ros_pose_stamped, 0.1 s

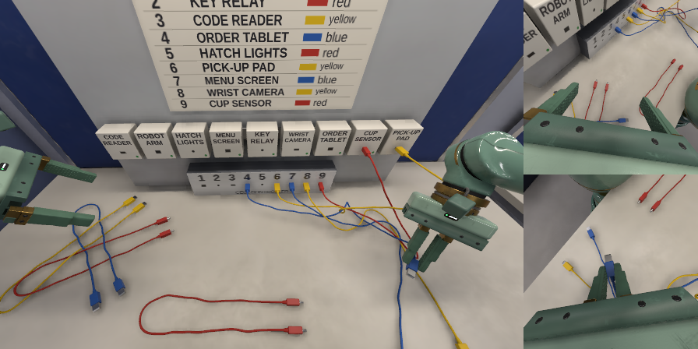R 310 -308 122, -41 33 -85, 64 77 -1, 14. L 425 316 215, 29 -57 -77, -89 -45 0, 110. Base. Head -3 44. Camera 171 -4 502, 72 -4 -70, -5 -100 0
right_pose: {position: {x: 0.3099, y: -0.3083, z: 0.1219}, orientation: {x: -0.329, y: -0.904, z: -0.087, w: 0.260}}
right_gripper: {position: 0.0140}
left_pose: {position: {x: 0.4253, y: 0.3165, z: 0.2151}, orientation: {x: 0.802, y: -0.491, z: 0.290, w: 0.178}}
left_gripper: {position: 0.1100}
base: {forward: 0.0000, left: 0.0000, turn_left: 0.000}
head: {pan: -0.053, tilt: 0.769}

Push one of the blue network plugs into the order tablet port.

right_pose: {position: {x: 0.3143, y: -0.2934, z: 0.1315}, orientation: {x: -0.412, y: -0.870, z: -0.118, w: 0.244}}
right_gripper: {position: 0.0000}
left_pose: {position: {x: 0.4243, y: 0.3163, z: 0.2156}, orientation: {x: 0.802, y: -0.491, z: 0.291, w: 0.177}}
base: {forward: 0.0001, left: 0.0000, turn_left: 0.000}
